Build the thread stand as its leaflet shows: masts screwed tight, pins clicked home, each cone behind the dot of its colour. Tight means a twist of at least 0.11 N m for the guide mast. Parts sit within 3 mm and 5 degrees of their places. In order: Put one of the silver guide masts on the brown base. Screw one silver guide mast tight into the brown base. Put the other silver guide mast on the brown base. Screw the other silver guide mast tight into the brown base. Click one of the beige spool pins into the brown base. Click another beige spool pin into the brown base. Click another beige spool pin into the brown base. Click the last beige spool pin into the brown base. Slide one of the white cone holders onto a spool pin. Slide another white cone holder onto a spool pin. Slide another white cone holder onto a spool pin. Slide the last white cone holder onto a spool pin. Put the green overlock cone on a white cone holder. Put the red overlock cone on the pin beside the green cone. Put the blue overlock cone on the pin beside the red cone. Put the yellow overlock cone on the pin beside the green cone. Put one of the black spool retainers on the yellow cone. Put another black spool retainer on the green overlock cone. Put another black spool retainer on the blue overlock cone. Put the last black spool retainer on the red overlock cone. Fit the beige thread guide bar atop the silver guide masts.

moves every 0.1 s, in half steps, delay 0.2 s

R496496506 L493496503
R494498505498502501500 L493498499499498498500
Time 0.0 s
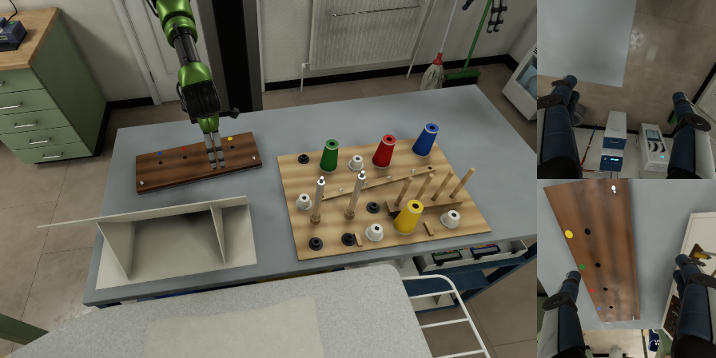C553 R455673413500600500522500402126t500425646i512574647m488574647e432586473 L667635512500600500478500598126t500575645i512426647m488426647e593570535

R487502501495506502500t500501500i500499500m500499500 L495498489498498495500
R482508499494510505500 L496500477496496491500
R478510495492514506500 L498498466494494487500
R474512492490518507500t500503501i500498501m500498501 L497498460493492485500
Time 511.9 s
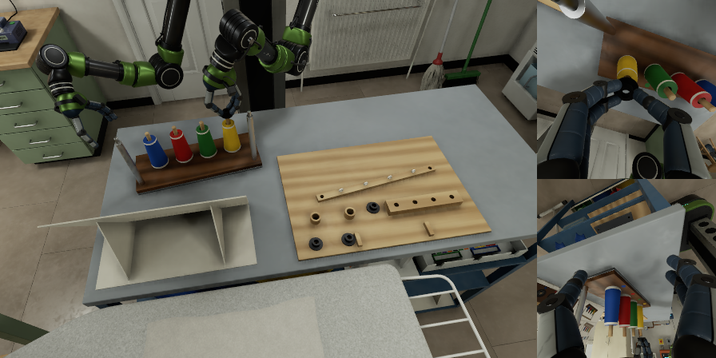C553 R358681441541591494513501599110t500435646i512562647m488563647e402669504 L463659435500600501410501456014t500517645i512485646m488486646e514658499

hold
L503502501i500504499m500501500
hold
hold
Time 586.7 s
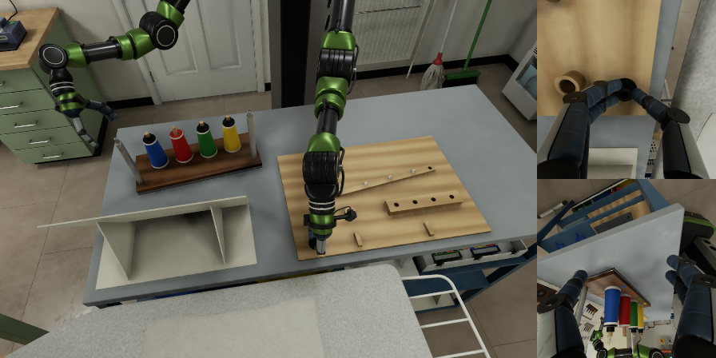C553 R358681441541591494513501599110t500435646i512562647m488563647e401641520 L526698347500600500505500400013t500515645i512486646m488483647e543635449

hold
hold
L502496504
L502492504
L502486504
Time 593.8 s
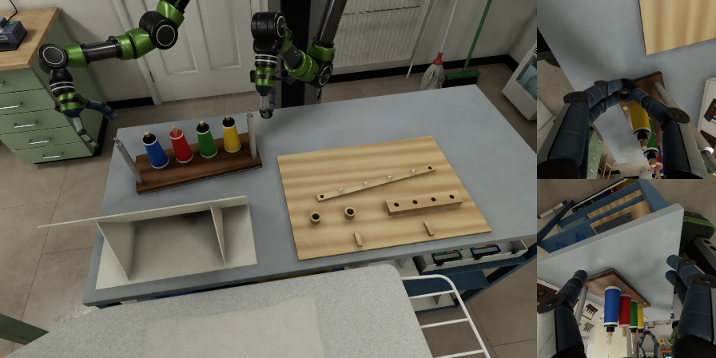C553 R358681442542591494513501599110t500435646i512562647m488563647e401641520 L489663442500600500479500402013t500515645i512486647m488483647e534672501

L428468496501510502500
L429470495501510502500
L429470495501510502500
L428476491500510500500
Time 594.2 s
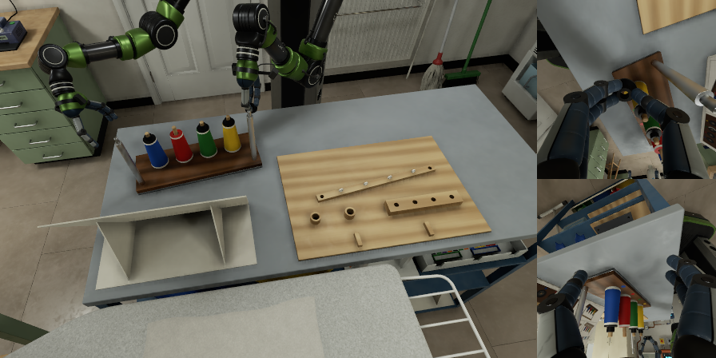C553 R358681441542591494513501599110t500435646i512562647m488563647e401641520 L479659441500600500474500403013t500515645i512486647m488483647e525667496

L426484488500510500500
L425492481500510500500
L425496479499510503500
L425496479499510503500i500503499
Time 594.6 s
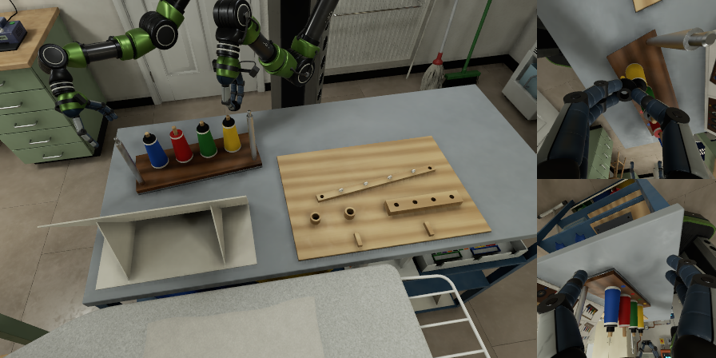C553 R358681442542591494513501599110t500435646i512562647m488563647e401641520 L466656439501600501468501405013t500515645i512486647m488483647e517662493

L426496479499510503500t500496499
L426496479498510501500i500504498m500505498
L426498479498510501500t500495498
L426498477498510501500
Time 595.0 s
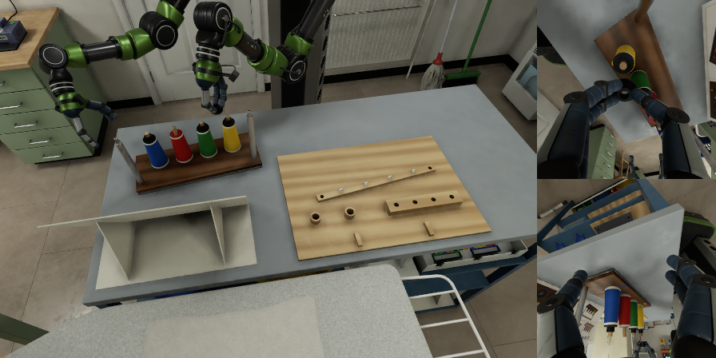C553 R358681442542591494513501599110t500435646i512562647m488563647e401641520 L452655435501600500462501407013t500515646i512486646m488483646e511657490

L427498476500510500500i500503499
L431496474500510500500
L432498472500510500500
L436500474498508501500
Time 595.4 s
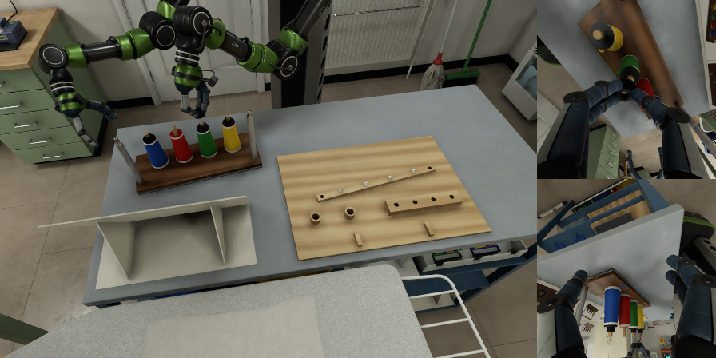C553 R358681442542591494513501599110t500435646i512562647m488563647e401641520 L439655430502600501457501410013t500515645i512486646m488483646e504650487

L442506478
L449510484498502501500
L457512487
L465510490
